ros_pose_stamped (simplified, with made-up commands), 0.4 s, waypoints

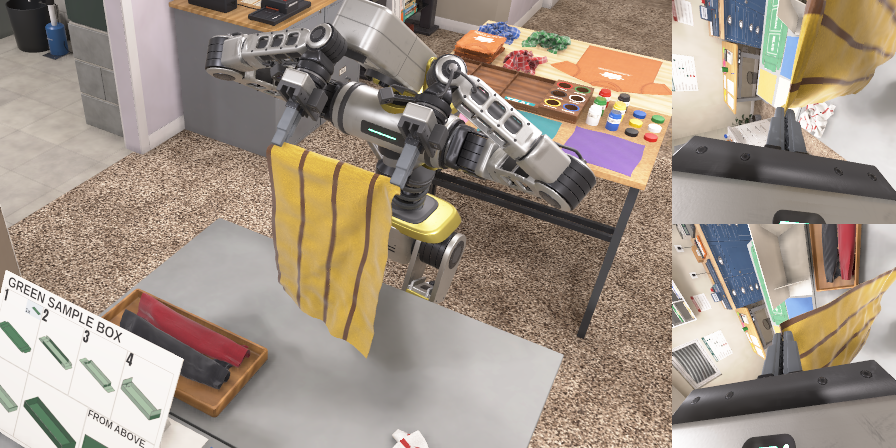R 455 -21 1311, 75 6 -66, -66 -6 -75, 3. L 431 221 1311, 75 6 -66, -66 -5 -75, 2. Base. Camera 1328 688 1952, -67 -44 -59, -58 81 5
right_pose: {position: {x: 0.4555, y: -0.0206, z: 1.3106}, orientation: {x: -0.671, y: 0.616, z: -0.281, w: 0.303}}
right_gripper: {position: 0.0025}
left_pose: {position: {x: 0.4307, y: 0.2215, z: 1.3113}, orientation: {x: -0.668, y: 0.619, z: -0.280, w: 0.304}}
left_gripper: {position: 0.0023}
base: {forward: 0.0000, left: 0.0000, turn_left: 0.000}

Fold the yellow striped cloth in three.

right_pose: {position: {x: 0.4566, y: -0.0224, z: 1.3176}, orientation: {x: -0.665, y: 0.617, z: -0.286, w: 0.308}}
right_gripper: {position: 0.0029}
left_pose: {position: {x: 0.4332, y: 0.2211, z: 1.3176}, orientation: {x: -0.665, y: 0.616, z: -0.286, w: 0.311}}
left_gripper: {position: 0.0035}
base: {forward: -0.0002, left: 0.0000, turn_left: 0.000}
